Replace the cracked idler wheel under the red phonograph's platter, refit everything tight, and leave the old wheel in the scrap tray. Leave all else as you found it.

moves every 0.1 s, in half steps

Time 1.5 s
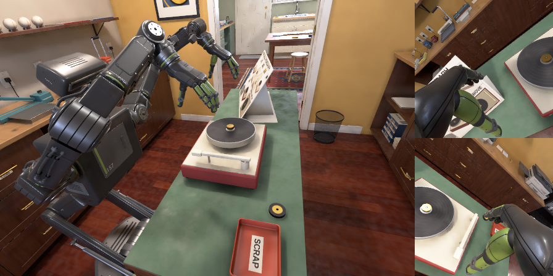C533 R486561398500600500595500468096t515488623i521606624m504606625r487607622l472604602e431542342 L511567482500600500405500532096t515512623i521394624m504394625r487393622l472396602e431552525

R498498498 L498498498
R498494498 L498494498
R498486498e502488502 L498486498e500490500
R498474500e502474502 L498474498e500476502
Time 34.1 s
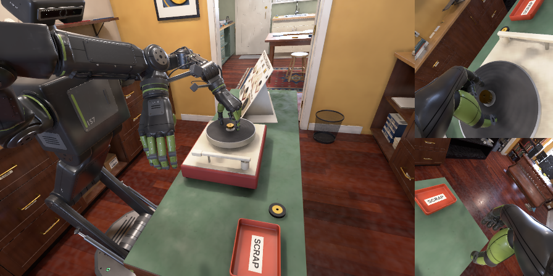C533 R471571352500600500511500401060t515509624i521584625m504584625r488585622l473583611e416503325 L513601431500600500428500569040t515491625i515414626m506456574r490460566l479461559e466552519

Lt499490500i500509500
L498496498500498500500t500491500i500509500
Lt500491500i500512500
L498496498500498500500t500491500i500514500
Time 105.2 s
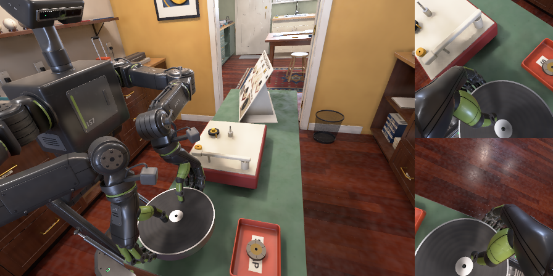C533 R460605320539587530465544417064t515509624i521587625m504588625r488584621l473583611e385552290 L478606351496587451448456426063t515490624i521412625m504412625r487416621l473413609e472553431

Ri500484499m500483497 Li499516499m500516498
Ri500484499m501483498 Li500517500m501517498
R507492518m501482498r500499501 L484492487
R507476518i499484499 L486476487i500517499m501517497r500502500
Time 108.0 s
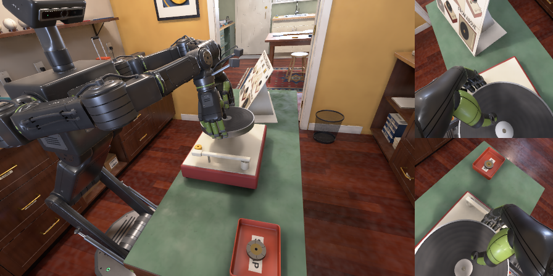C533 R507585406530587538491542410060t515509624i521584626m504585625r487584622l473583611e444536352 L515585442512587452472457414059t515490625i521416625m504416625r488415621l473413609e472539510

R529520585507490497500 L517520540
R517530562 L507528516494502499500
R505532540i499483498 L498530489494502499500i499519498
R497518526 L492516476m500518497e503502496
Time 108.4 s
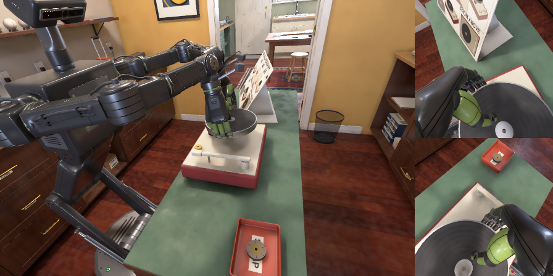C533 R511591413529588538493542410060t515509624i521584626m504584625r487584622l473583611e446540362 L518592449513587452474457414059t515490625i521416625m504416625r488415621l473413609e469543516

R496504524 L491502474
hold
hold
hold
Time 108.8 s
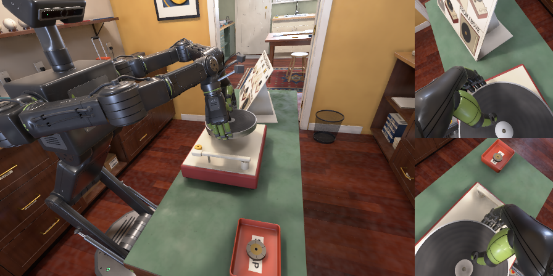C533 R511592413530587539493542410060t515509624i520583625m504584625r487584622l473583611e446540362 L518592449513587452474457414059t515490625i521416625m504416625r488415621l473413609e468543516

Ri500484498 Li499519498
hold
hold
R494498523 L490496476
R492500523 L486498475
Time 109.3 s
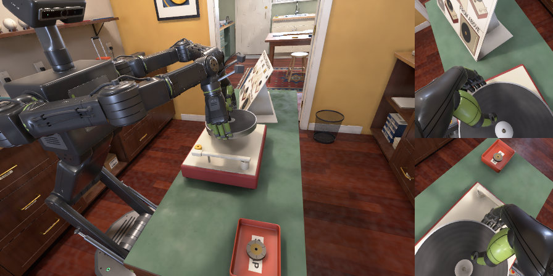C533 R511592413530587539493542410060t515509624i521583625m504584625r487584622l473583611e446540362 L518592449513587452474457414059t515490625i521416625m504416625r488415621l473413609e468543516

R494506523i500485499 L486506475m501518497
R496514524 L490512476
R496516524 L492512476494504501500
R496512524 L493510474
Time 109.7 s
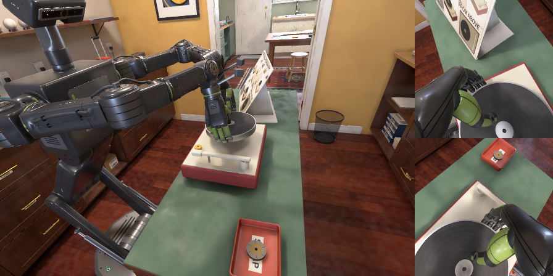C533 R510595413530587539493542410060t515509624i521584625m504584625r487584622l473583611e446542362 L517595449513587452474457414059t515490625i521416625m504416625r488415621l473413609e468544516

R494506523 L493504474m501517497
Li499518499
Ri500485499
Rm500480496
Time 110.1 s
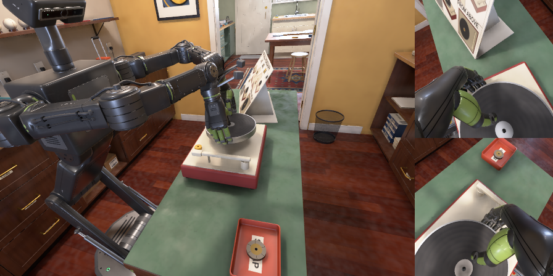C533 R510596412530587539493542410060t515509624i521584625m504584625r487584622l473583611e446543361 L517597448513587452474457414060t515490625i521416626m504416625r488415621l473413609e469544516

L492496478i500519498
R495506526 L492504478
R495516526 L492516478
R497522526i499486499 L492522478
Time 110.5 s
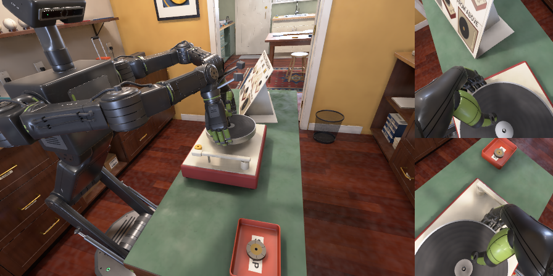C533 R510598413530587539493542410060t515509624i521584625m504584625r487584622l473583611e446544361 L517599449513587452474457414059t515490625i521416626m504416625r488415621l473413609e469545516

R497522526 L492522476i499518498
R498512524 L492514476
R496502524i500486499
hold
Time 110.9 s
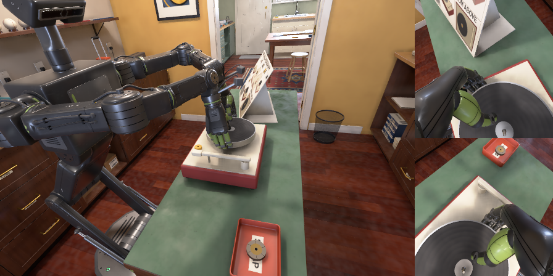C533 R510602413530587539493542410060t515509624i521584625m503584625r487584622l473584611e447546362 L517603449513587452474457414059t515490625i521416626m504416625r488415621l473413609e469547516

Lm501516497
Rm501480496
R495498517 L493498482
R492498509 L494496491i498517498
R492498499 L494494501
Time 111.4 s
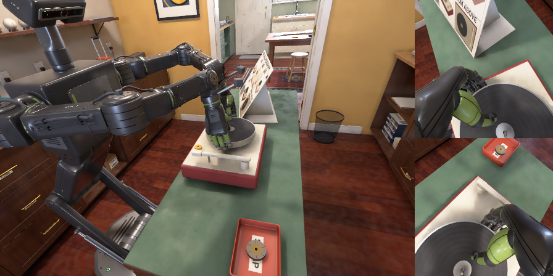C533 R510602412529587540494543410056t515509624i521580625m504580625r487584622l473584611e446546360 L517603450513587452473456414055t515490625i521420625m505420625r488415621l473413609e468547517

R490494488i500490499m501484497 L496490509i499514498m500512498
R490484488i500493499m501487497l500499500 L496482511i499510498m500509498
R492472490i500498499m500493498l499503499 L496472509i500505499m499503499
R493454493i500504500m500498499l499504498 L497454504i500501500m499499500
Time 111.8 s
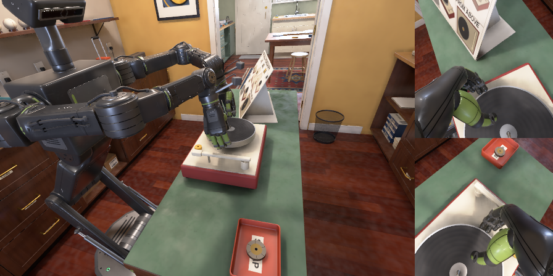C533 R509598409530586542495545411046t515509624i521572624m505568622r487584622l474581611e446544356 L517599452512586450472454415045t515490625i520430624m504429623r488415621l473413609e466546520

R496436497i500510501m500503501 L500436502i501490502m499491502e498474500
R498438498i500511501m500513503 L500438500i501487501m500488502
R498452498m499514502 L500454500i501489501m500490502
R498472500m499511501 L498474500i500494500m500494501
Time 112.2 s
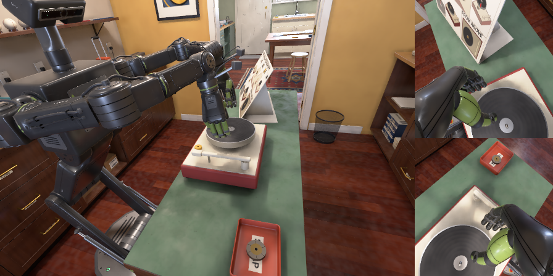C533 R509587409530586542495545411058t515509624i521583625m504581625r487584622l473583611e445538356 L518587453512586450472454416058t515490625i521417625m504417625r488415621l473413609e466542520

hold
Li500499500m500499500
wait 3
R494498497 L496498497
R495498495 L495498495
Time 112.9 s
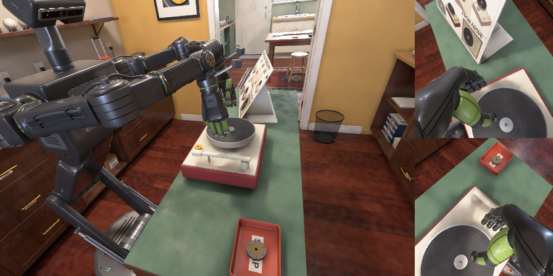C533 R508586409529586542495545411060t515509624i521584625m504584625r487584622l473583611e445538356 L518587453512586450472454416059t515490625i521416625m504416626r488415621l473413609e466542520

R495498495
hold
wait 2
Lt500501500i500499500m500501500
Lt500505501i499493501m500512496r500507499l500501500
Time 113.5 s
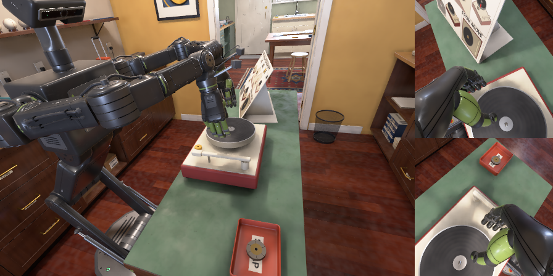C533 R508586409529586542495545411060t515509624i521584625m504584625r487584622l473583611e445538355 L517587452512586450472454416060t515491625i521416625m504416626r488415621l473413609e466542520

Lt500513500i497486500m501530480r500523491l502518500
Lt500518499i495482499m502536462r501541469l506541486
Lt500516498i495486498m502527459r502536454l506546462
Lt500510498i497492498r501520457l503528453
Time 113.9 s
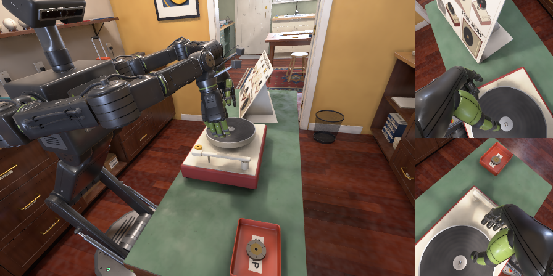C533 R508586409529586542495545411060t515509624i521584625m504584625r487584622l473583611e445538355 L517587452512586450472454416068t515508624i516397625m505454590r489455592l478454595e466542520

hold
Lm500501494r501501491l500499488
Lm500500495r501500498l500499497
R497486495 L493496493502506500500t500484501i500511501r501500498l501499498
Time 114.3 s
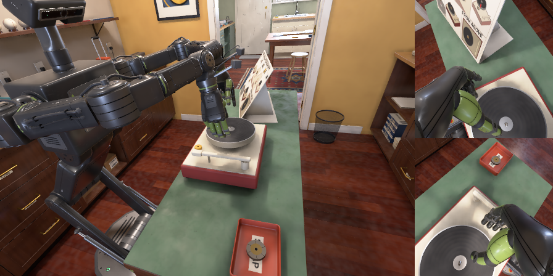C533 R508586409529586542495545411060t515509624i521584625m504584625r487584622l473583611e445538355 L517587452512586450472454416071t515512623i515395624m506457576r490460567l478462562e466541520

R493468493 L485496483506520499500t500483502
R484458477495496503500 L471496468512536500500t500485501i500513501r500500499
R469462449489492506500 L458496453518554499500t500488500i500513500
R451470426484490509500e479464447 L450494442523566496500t500489499i500513500
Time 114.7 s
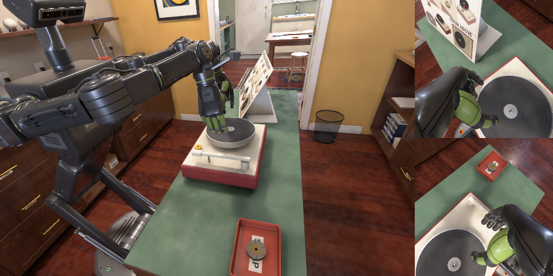C533 R506580405527588540496543410060t515509624i521584625m504584625r487584622l473583611e443533351 L513587448502589454455460420048t516495625i515408625m506457574r490460566l479461560e468541516

R438478409479488512500e471452440 L448494439523570494500t500488500i500512500
R433482404475486514500e462446440 L446496439524572492500t500495500i500505500
R433484402475486516500e457444445 L446498439523572488500t501480497i502520497m500500498r500500498l500500498
R435484402475488516500e452444450 L444498439519570485500t500498500i500504500m500499500r499500500l500500499
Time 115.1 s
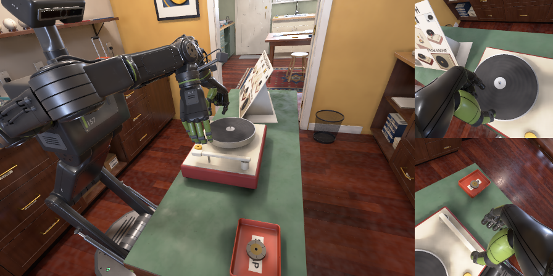C533 R491576382515596525503525403060t515509624i521584625m504584625r487584622l473583611e435521336 L500587433487597478413478455026t516481624i516424625m506457574r490460566l479461560e472537508

R435482402475488516500e447438459 L442498438517570485500t500495499i500507499m500499500
R435484404475490514500e441432469 L440504438515568483500t499507501i499493501m500500501r500500501l500500501
R438486409475492512500e443446469 L438514438514566480500
R447488423480492510500e453460479 L442534442510556481500
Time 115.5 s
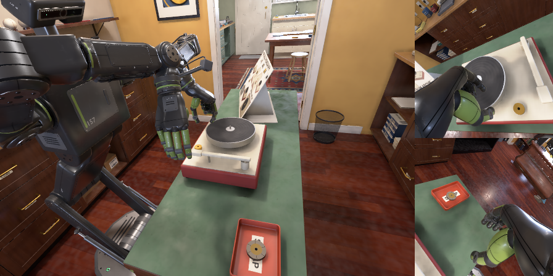C533 R477573360504600507509507401060t515509624i521584625m504584625r487584622l473583611e422508328 L488589420493600497400494504024t515480624i516426625m506456574r490460566l479461560e476535499

R463492446486494510500e466470487 L454558453505540487500
R479494472491498504500 L469562468501524492500
R492496490 L481548482
L489528494
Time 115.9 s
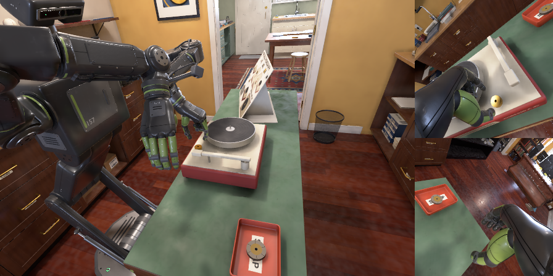C533 R472572352500600500511500401060t515509624i521584625m504584625r487584622l473583611e417504325 L481601413500600500403500524026t515481624i515425625m506456574r490460566l479461560e480541491

L494510499
hold
hold
hold
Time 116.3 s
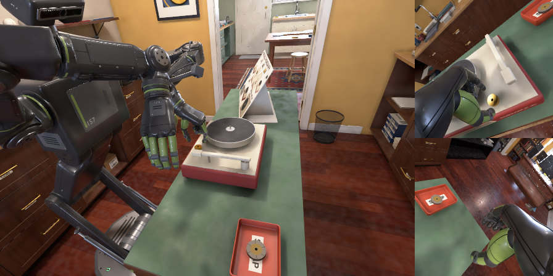C533 R472572352500600500511500401060t515509624i521584625m504584625r487584622l473583611e417504325 L480602412500600500403500524026t515481624i515425625m506456574r490460566l479461560e480542490

hold
L500498500
R500498502 L502498502
hold
hold
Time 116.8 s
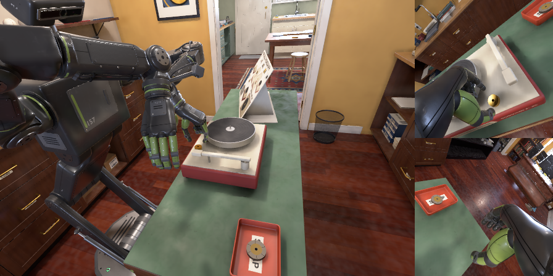C533 R472572352500600500511500401060t515509624i521584625m504584625r487584622l473583611e417504326 L481602413500600500403500524026t515481624i515425625m506456574r490460566l479461560e480542491

R498498500
hold
L498500500e500494500
L498514498
L497526495
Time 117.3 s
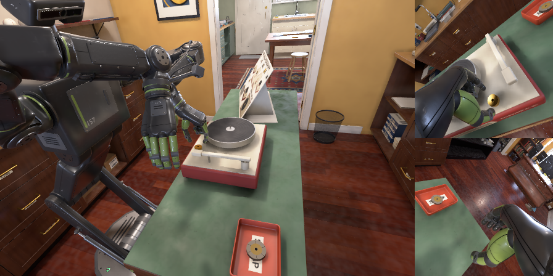C533 R472572352500600500511500401060t515509624i521584625m504584625r487584622l473583611e417504326 L481604412500600500403500524026t515481624i515425625m506456574r490460566l479461560e480542490

L497532495
L497528495
L496516497
hold
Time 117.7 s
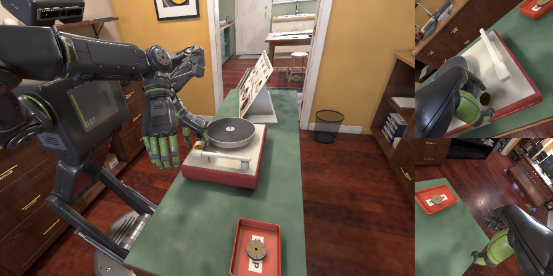C533 R472572352500600500511500401060t515509624i521584625m504584625r487584622l473583611e417504326 L480610411500600500403500524026t515481624i515425625m506456574r490460566l479461560e481546489

hold
hold
Lt500488500i500511500
hold
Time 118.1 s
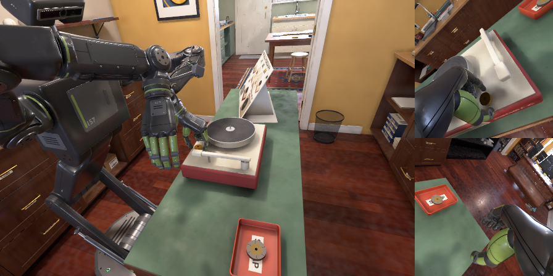C533 R472572352500600500511500401060t515509624i521584625m504584625r487584622l473583611e417504326 L480610412500600500403500524018t515476624i515429625m506457574r490460566l479461560e481546489

Lt500489500i500511500
Lt500498499i500502499
L498498500t501493498i501507498m500500498r500499498l500500498
Lt501486496i502513496m500500497r500500497
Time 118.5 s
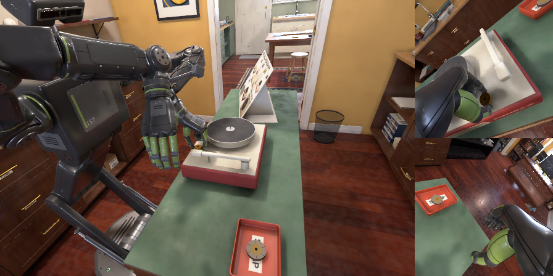C533 R472572352500600500511500401060t515509624i521584625m504584625r487584622l473583611e417504326 L480610412500600500403500524012t515472624i516433625m506456573r490460565l479461559e481546489

Lt501484496i502514496m500500497l501500497
Lt501484495i502516495m500500497r500500497
Lt502484495m500500497r500500497l501499498
Lm500500497r500500497l500500498
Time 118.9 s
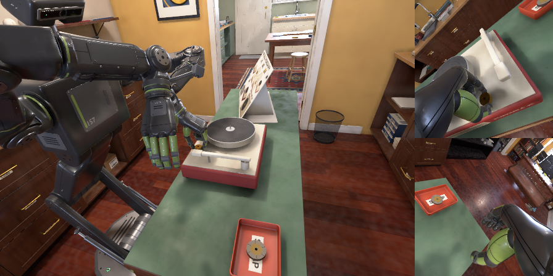C533 R472572352500600500511500401060t515509624i521584625m504584625r487584622l473583611e417504326 L480610411500600500403500524010t515471624i516434625m506456569r490460561l479460556e481546489

Lt502487497i502514497m500500497r500500497l500500498
L498490500t501494499i501507499m500500497l500500498
L498478500m500500497r500499497l500499498
L500460502m500500497l500499498
